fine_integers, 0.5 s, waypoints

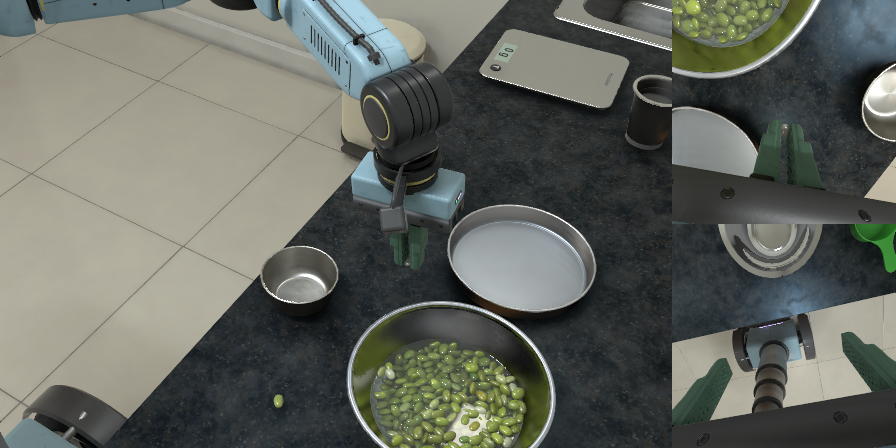R 399 -159 1151, 0 0 -100, 0 -100 0, 110. L 536 371 944, 8 3 -100, -99 -8 -9, 8. Camera 776 -208 1595, -36 62 -70, 86 51 1
39881,-15852,115068,-31415,-2,-10,11000,53603,37099,94448,-22522,20685,-592,810

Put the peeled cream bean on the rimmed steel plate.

39891,-15872,115035,-31416,3,0,11000,57921,47414,90973,-22182,20305,-844,800
